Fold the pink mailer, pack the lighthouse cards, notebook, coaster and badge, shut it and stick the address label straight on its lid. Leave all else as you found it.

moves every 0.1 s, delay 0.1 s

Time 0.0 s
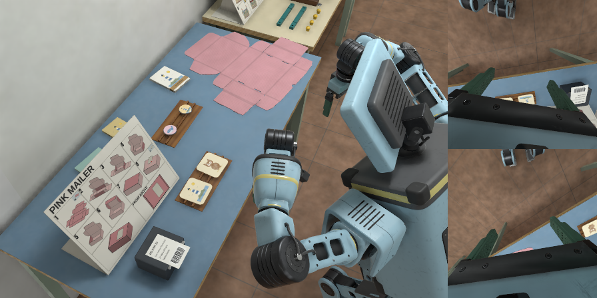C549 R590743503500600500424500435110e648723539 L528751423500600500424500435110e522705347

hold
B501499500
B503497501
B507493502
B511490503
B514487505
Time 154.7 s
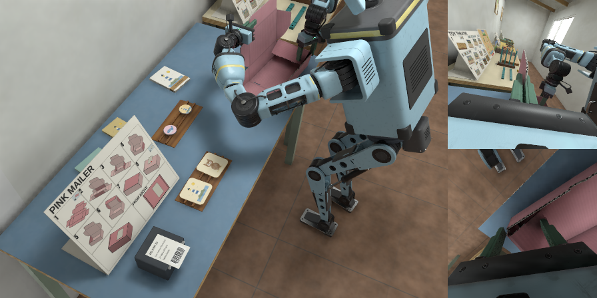C549 R588794636493600495421491439069e636722699 L527739625558501581581493442003e514750507

R496500502500485499500
R495500501501486500496 L500500499
R496500500501489500500
R497500501500493500500
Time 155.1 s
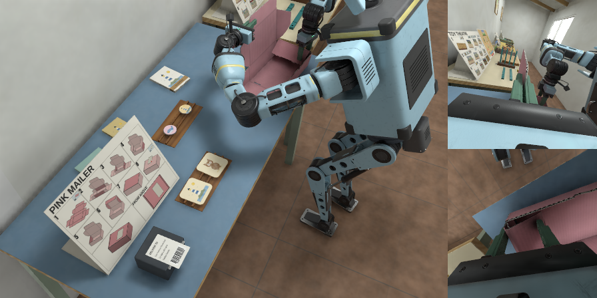C549 R586794637495600494437492423058e636722699 L527738625558501581581493442003e514750506

R498500500500496500500
hold
R500501500
hold
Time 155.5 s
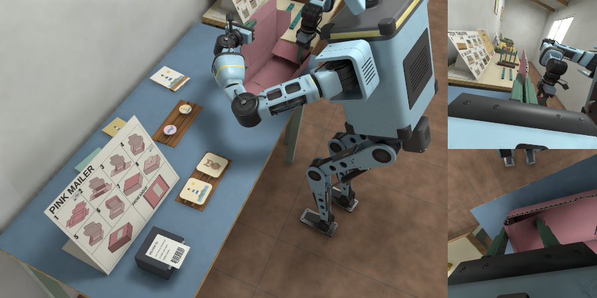C549 R585794637495600493443492418058e635722698 L527738625558501581581493442003e514750506

R500501500500500500493
R500503500501500499500
R501505501
R501506500501500499494
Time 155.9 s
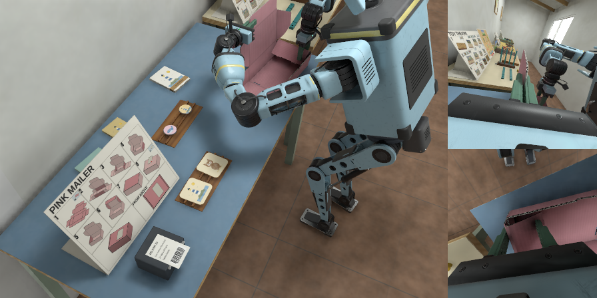C549 R585794637496600494443493418052e635722698 L527738625558501581581493442003e514750506

R501507501501500499500
R501507501501500499494
R502507502502500499500
R500499499500500500500
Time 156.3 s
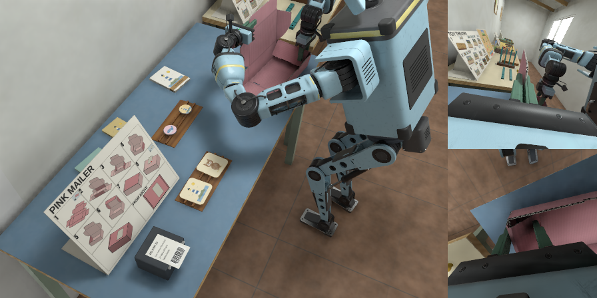C549 R585796637497600496443495418043e634723698 L527738625559501581581493442003e514750507

R499497498
hold
hold
hold
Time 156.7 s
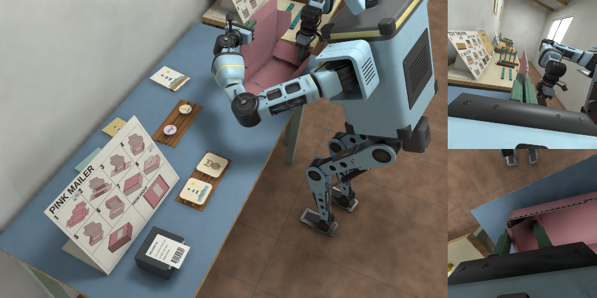C549 R585796637497600496442495418042e634723698 L527738625559501581581493441003e514750507

hold
R500501500500500500496
R501503501501501500500 L501500500
R501504502501501499494 L501500499501500501500
R502506502501500499500 L502500498
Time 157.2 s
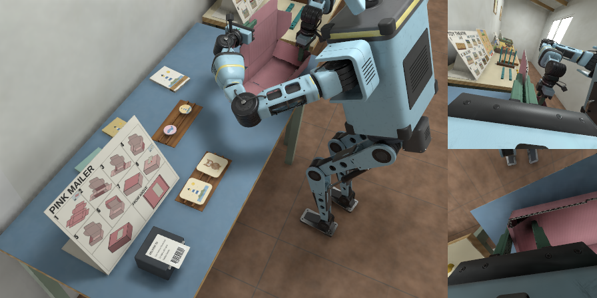C549 R586796637497600497442495419035e634723698 L527738625559501581581493441003e514750507

R502507502501500499492 L503500498501500501500
R502506503 L504500498501500501500
R502506504501500499493 L504501498501500501500
R502506504 L503501499
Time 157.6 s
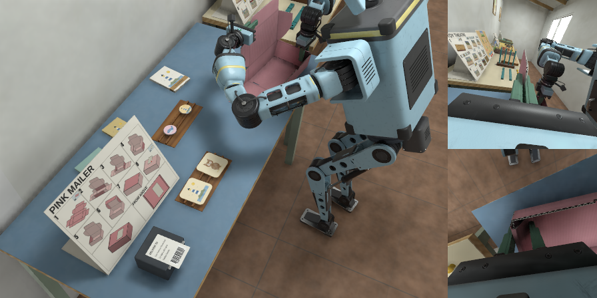C549 R586798638498600498441497419025e634723698 L528738623559501581581496441003e515750505

R502506504502500499491 L502501500500500501500
R502506505
R502505505501500499491
R503505505501500499500
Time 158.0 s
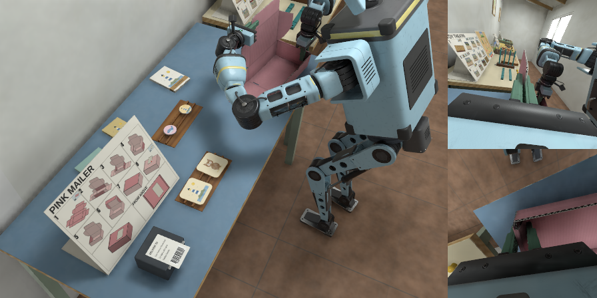C549 R587799639499600499442499419016e634724698 L529738623559501581581497441003e515750505

R502505505
hold
L500500501500500500500
hold
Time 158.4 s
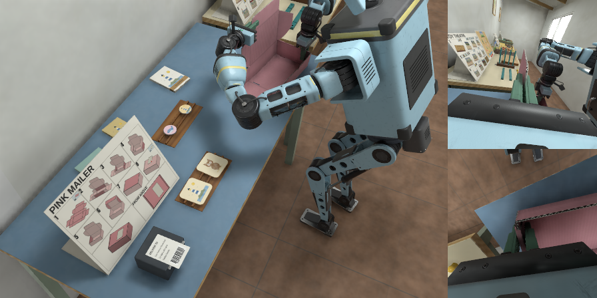C549 R587799640499600499442499419012e635724698 L529738623559501581581497441003e515750505

hold
hold
hold
hold
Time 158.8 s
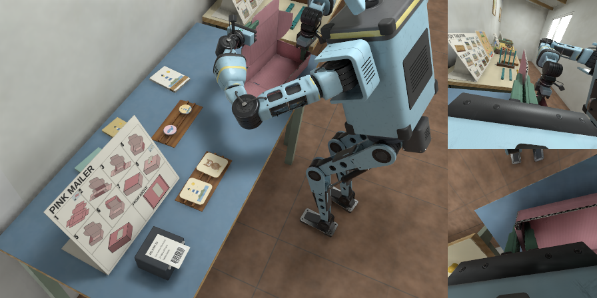C549 R587799640499600499442499419011e635724698 L529738623559501581581497441003e515750505

R501502501
L500501500500500500522
hold
L500500500
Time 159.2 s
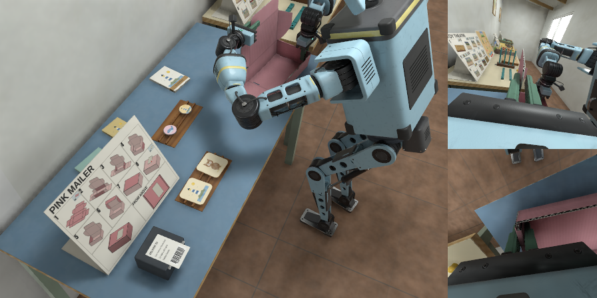C549 R588799640499600500442499419010e635724698 L529739623559501581581497441019e515750505

hold
L497499497500500500504
L486498481
L478497468500500501500
